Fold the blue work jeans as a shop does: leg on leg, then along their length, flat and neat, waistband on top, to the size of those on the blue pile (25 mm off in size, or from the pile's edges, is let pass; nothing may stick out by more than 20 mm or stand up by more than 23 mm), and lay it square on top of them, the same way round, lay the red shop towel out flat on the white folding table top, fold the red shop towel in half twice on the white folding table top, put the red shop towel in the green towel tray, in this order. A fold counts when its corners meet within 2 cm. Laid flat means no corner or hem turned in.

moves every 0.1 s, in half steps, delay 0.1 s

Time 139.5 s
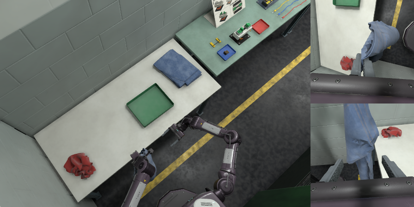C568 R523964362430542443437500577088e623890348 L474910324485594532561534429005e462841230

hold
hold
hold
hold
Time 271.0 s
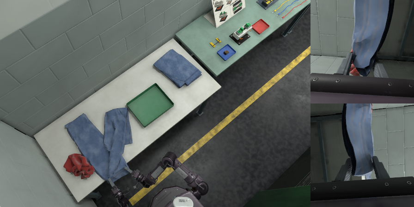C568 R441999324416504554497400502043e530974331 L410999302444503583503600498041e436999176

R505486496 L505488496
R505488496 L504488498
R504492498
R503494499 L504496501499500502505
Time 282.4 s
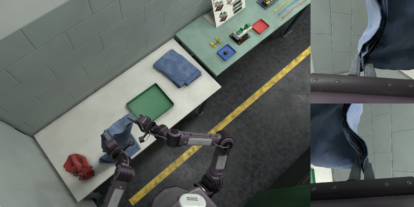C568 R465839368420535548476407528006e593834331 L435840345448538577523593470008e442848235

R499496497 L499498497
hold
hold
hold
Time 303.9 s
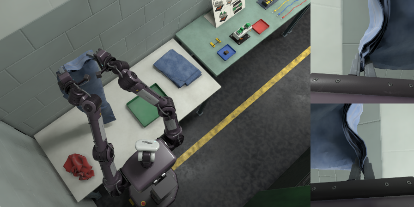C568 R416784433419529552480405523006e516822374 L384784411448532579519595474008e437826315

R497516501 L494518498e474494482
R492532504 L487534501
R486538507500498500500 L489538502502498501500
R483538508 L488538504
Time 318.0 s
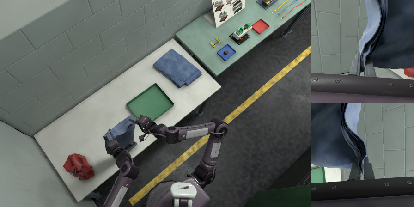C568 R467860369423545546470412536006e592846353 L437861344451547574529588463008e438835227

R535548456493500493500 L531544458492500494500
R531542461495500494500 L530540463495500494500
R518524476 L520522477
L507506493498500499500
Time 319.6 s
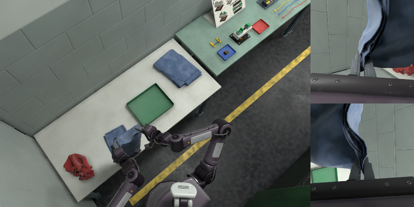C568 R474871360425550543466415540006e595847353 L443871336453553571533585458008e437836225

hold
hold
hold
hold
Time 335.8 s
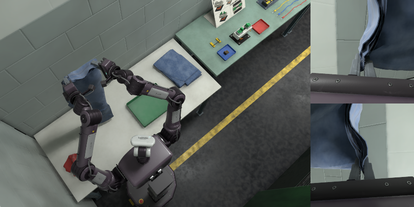C568 R419793426419529551480405523006e529824389 L387793402447532579520595475008e415820293

hold
R507498493 L507498493500500500500
hold
hold
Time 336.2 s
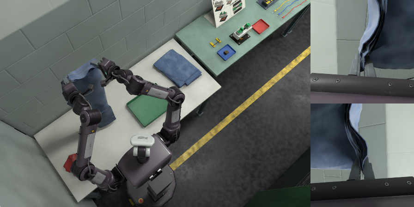C568 R420792425419529551480405523006e529824390 L388793401447532579520595475008e415820294

R495500504
L497498501
hold
hold
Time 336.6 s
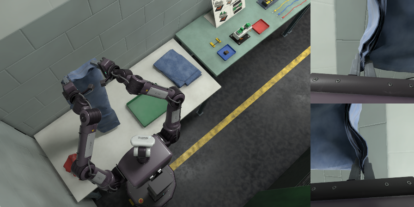C568 R419793427419529551480405523006e528824390 L387793403447532578520595475008e415820294

hold
hold
hold
hold
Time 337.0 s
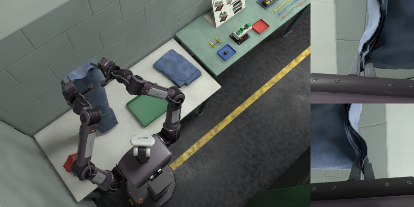C568 R419793426419529551480405523006e529824390 L388793402447532578520595475008e415820294

hold
hold
hold
hold
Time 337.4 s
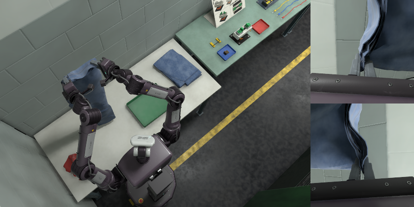C568 R419793426419529551480405523006e528824391 L387793402447532578520595475008e415820294

hold
hold
hold
hold
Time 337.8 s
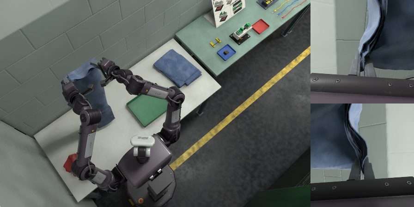C568 R419793426419529551480405523006e529824390 L387793402447532578520595475008e415820294

hold
hold
hold
hold
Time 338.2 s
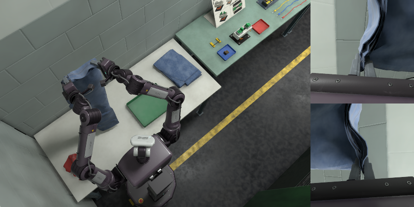C568 R419793426419529551480405523006e528824390 L387793402447532578520595475008e415820294

hold
hold
hold
hold
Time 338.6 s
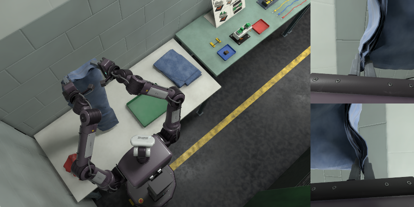C568 R419793426419529551480405523006e529824390 L387793402447532578520595475008e415820294

hold
hold
hold
hold
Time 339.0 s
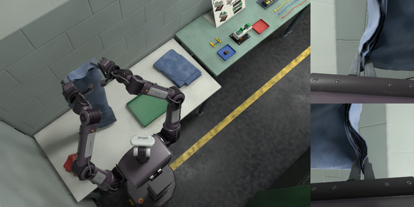C568 R419793426419529551480405523006e528824390 L387793402447532578520595475008e415820294

hold
hold
hold
hold
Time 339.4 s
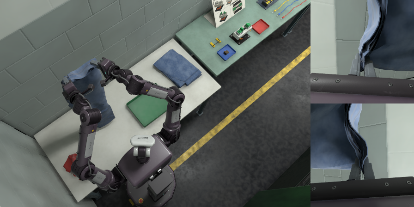C568 R419793426419529551480405523006e528824390 L387793402447532578520595475008e415820294

hold
hold
hold
hold
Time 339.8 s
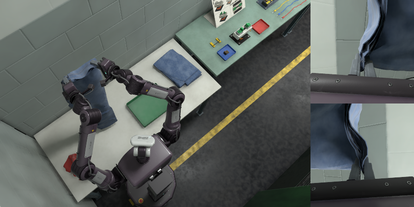C568 R419793426419529551480405523006e528824390 L387793402447532578520595475008e415820294

hold
hold
hold
hold
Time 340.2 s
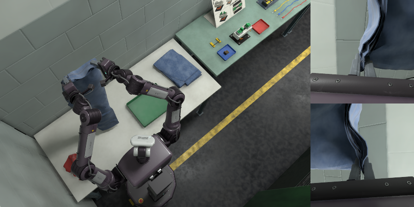C568 R419793426419529551480405523006e528824390 L387793402447532578520595475008e415820294

hold
hold
hold
hold
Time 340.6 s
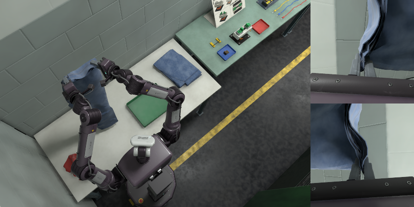C568 R419793426419529551480405523006e528824390 L387793402447532578520595475008e415820294

hold
hold
hold
hold
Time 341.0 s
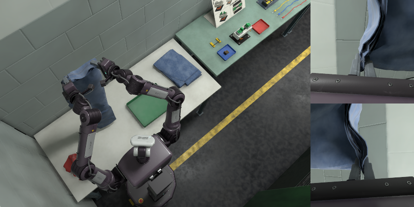C568 R419793426419529551480405523006e528824390 L387793402447532578520595475008e415820294

hold
hold
hold
hold
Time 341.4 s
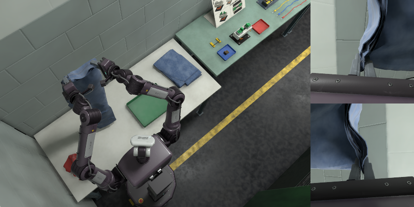C568 R419793426419529551480405523006e528824390 L387793402447532578520595475008e415820294

hold
hold
hold
hold
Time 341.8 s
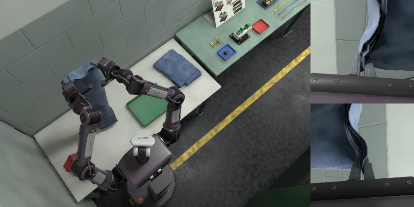C568 R419793426419529551480405523006e528824390 L387793402447532578520595475008e415820294

hold
hold
hold
hold
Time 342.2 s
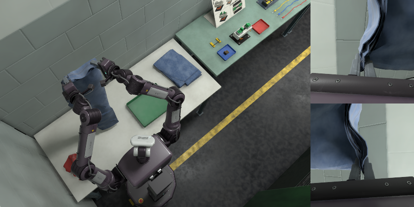C568 R419793426419529551480405523006e528824390 L387793402447532578520595475008e415820294

hold
hold
hold
hold
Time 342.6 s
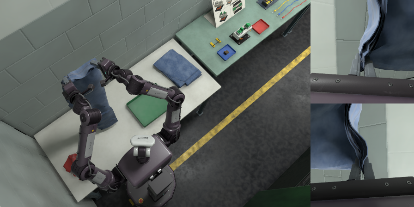C568 R419793426419529551480405523006e528824390 L387793402447532578520595475008e415820294

hold
hold
hold
hold
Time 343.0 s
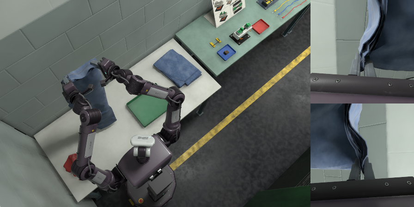C568 R419793426419529551480405523006e528824390 L387793402447532578520595475008e415820294

hold
hold
R503500495498500499500 L503500495498500499500
R503502495493500496500 L503504495493500496500
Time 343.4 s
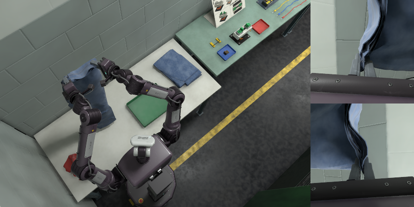C568 R419793426419529551480405523006e528824390 L387793402447532578520595475008e415820294

R505502496493500493500 L503506495493500493500
R504502498493500493500 L501504496493500493500
R502504497492500494500 L501504496492500494500
R501504496493500496500 L502504494492500494500
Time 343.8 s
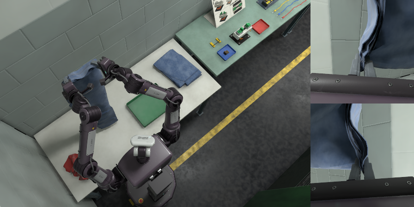C568 R419794426420536549475407528006e525823388 L387795402449540576525592469008e418820298

R501504496495502494500 L504504493491500492500e529498525
R501504496493502493500 L504504493491500492500
R503504495492500494500 L503504492492500494500
R505504496492500494500 L502506494493500493500
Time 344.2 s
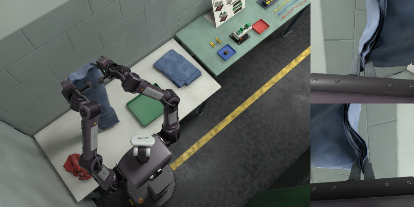C568 R419795426423544546470411535006e520821384 L388797402452549573531587462008e426820305

R504504498493500493500e464494468 L501508496491500492500
R504502498493500493500 L503504495492500494500e544514549
R505500496 L509496494497500498500
hold
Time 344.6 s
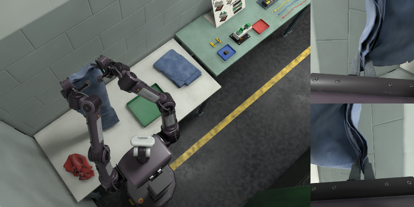C568 R419797427425550543466415540006e515821380 L387798402454555570535583456008e433822313

hold
hold
hold
hold
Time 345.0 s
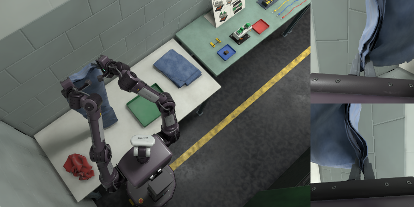C568 R420796426425550543466415540006e515820380 L388798401455556569535583456008e434822313

hold
R502498497
hold
hold
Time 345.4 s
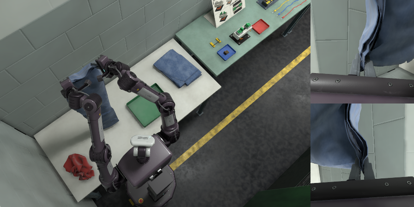C568 R419797426425550543466415540006e515820380 L388798402455556569535583456008e434822313

hold
L503498492
hold
hold
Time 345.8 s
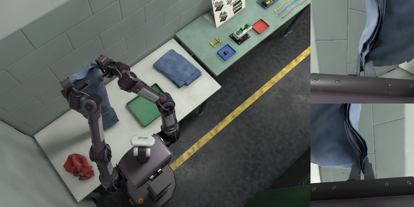C568 R419796426425550543466415540006e515820380 L388798401455556569535583456008e434822313

hold
hold
hold
hold
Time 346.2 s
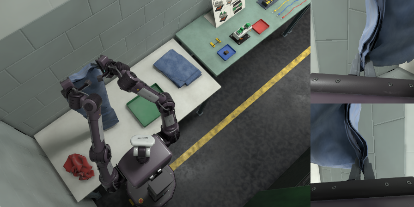C568 R419797426425550543466415540006e515820380 L388798402455556569535583456008e434822313

hold
hold
hold
hold
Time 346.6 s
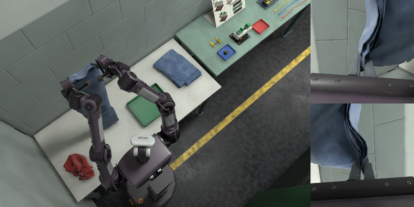C568 R419796426425550543466415540006e515820380 L388798402455556569535583456008e434822313

hold
hold
hold
hold
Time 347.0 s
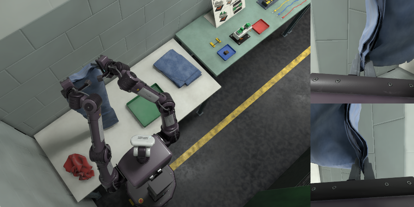C568 R419797426425550543466415540006e515820380 L388798402455556569535583456008e434822313

hold
hold
hold
hold
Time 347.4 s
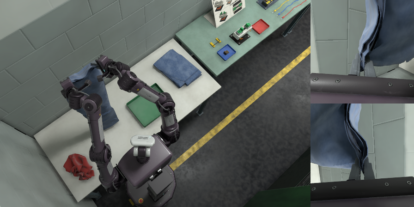C568 R419797426425550543466415540006e515820380 L388798402455556569535583456008e434822313

hold
hold
hold
hold
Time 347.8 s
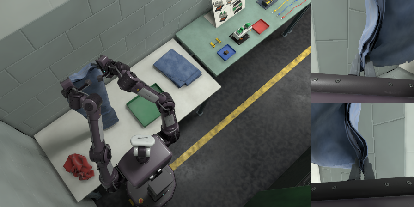C568 R419797426425550543466415540006e515820380 L388798402455556569535583456008e434822313

hold
hold
hold
hold
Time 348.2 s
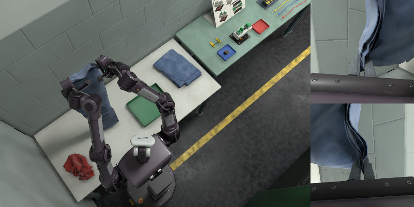C568 R419797426425550543466415540006e515820380 L388798402455556569535583456008e434822313

hold
hold
hold
hold
R509506487498500499500e505498496 L510508485497500498500
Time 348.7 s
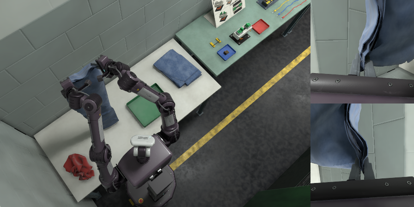C568 R419797426425550543466415540006e515820380 L388798402455556569535583456008e434822313

R515516478497500498500 L518518476493500496500e495492475
R521520473495500497500e529496500 L522520471493500493500
R524518472495500497500 L520518470493500493500e497490472
R522516474495500497500 L521522473492500494500
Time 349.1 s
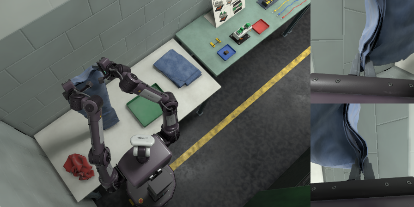C568 R421800423426553542465416542006e520820380 L390801398457560567538580453008e434820309

R517516478495500497500 L518520474493500493500
R507510486 L508512484
L500504493
hold
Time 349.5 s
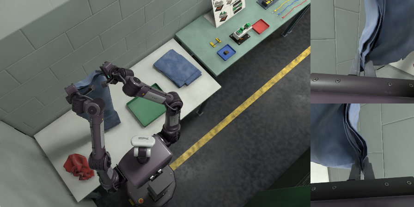C568 R425803419427555540463418544006e525820381 L394805394459565564541576449008e433818303

hold
L504498493
hold
hold
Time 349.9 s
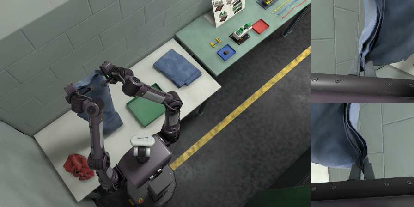C568 R424803420427555540463419544006e525820381 L393806395459566564541575449008e433818303

hold
hold
hold
hold
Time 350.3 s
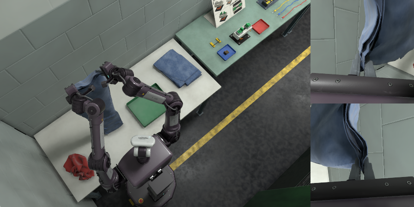C568 R425803419427555540463419544006e525820381 L394805394459565564541575449008e433818303

hold
hold
hold
hold
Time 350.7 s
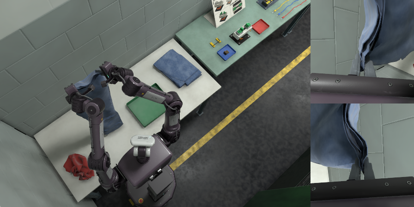C568 R424803420427555540463419544006e525820381 L393805395459565564541575449008e433818303

hold
hold
hold
hold
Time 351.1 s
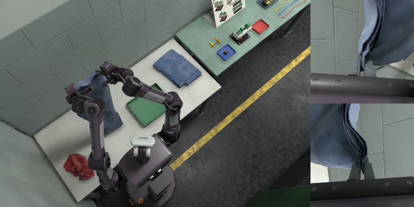C568 R425803419427555540463419544006e525820381 L394805394459565564541575449008e433818303

hold
hold
hold
hold
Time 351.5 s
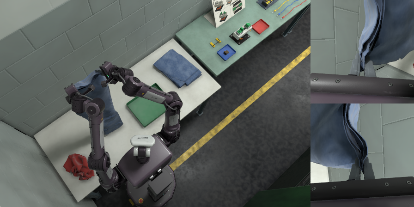C568 R424803420427555540463419544006e525820381 L393805394459565564541575449008e433818303

hold
hold
hold
hold
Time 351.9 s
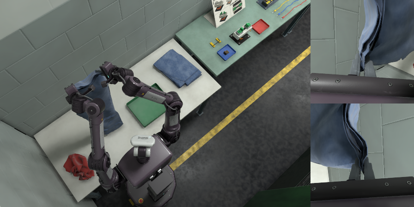C568 R425803419427555540463419544006e525820381 L394805394459565564541575449008e433818303

R503498495
B497500500
B486500500
B473500500
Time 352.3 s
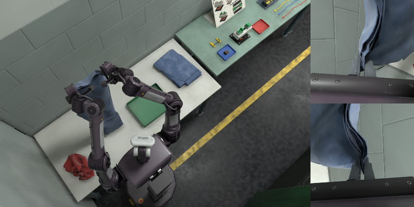C568 R425804419427556540463419545006e527820379 L394806394459566564541575449008e435818301

B468500500
B474500500
hold
hold
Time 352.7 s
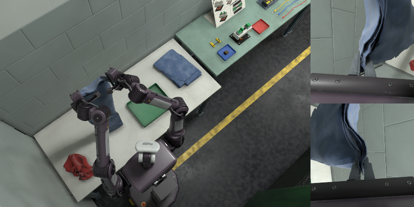C568 R434802408427555540463418544006e534820371 L403804383459565564541576449008e442818292

hold
hold
hold
hold
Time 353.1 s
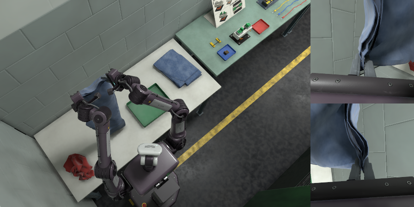C568 R431804411427556540462419545006e532820372 L400807386460566563542575449008e441819294

hold
hold
hold
hold
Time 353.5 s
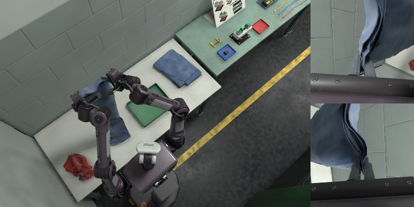C568 R434802408427555540463418544006e534820371 L403804383459565564541576449008e442818292

R487506513500500500500 L487506513
R493500507 L493502507
hold
hold
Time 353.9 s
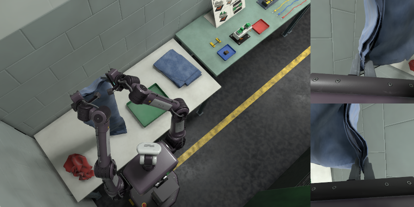C568 R432804411427555540463418544006e533820372 L401806386460566563542575449008e442818294

hold
L510494485502500501500
hold
hold
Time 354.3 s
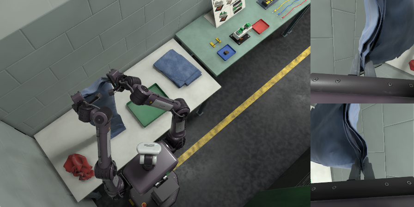C568 R434802408427554541463418544006e534820371 L403804383459565564541576449008e442818293

L492504504
hold
hold
hold
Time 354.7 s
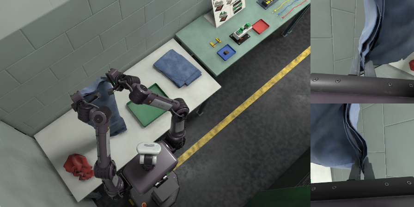C568 R432803410427555540463418544006e534820371 L401806385459565564541575449008e441818293

hold
hold
hold
hold
